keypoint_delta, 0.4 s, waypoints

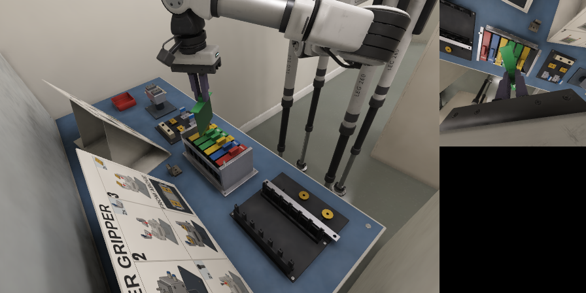R -81 284 499, 0 100 0, -94 0 33, 11. Base. Camera 535, -8 68 73, 99 12 0

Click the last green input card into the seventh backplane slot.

R468509549485500498516500506 B500500500
